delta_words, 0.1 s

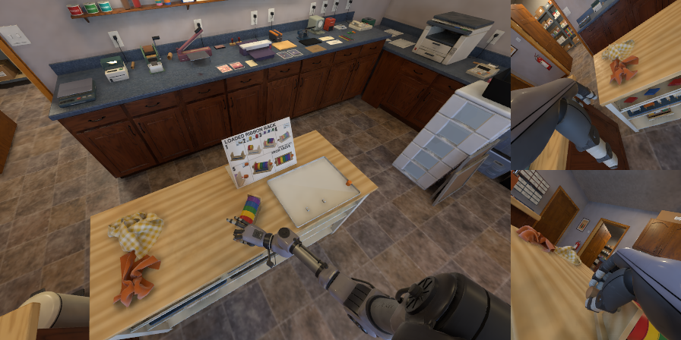R -78 875 285, -62 76 18, -71 -64 30, 19, tips 13 26 126, 21 59 125, 5 60 125, -20 145 97, -44 122 86. L -426 721 -200, 0 100 0, 67 0 -74, 96, tips 15 12 123, 26 -105 124, 5 -106 125, -16 -106 122, -40 -102 103. Base. Head -42 52. Camera 946, 0 79 61, 100 0 0

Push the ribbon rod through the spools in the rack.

R right 3 away 6 tipaway 0 close 15t502518496i499492498m500491496r500501499l500500500 L right 0 B500500500
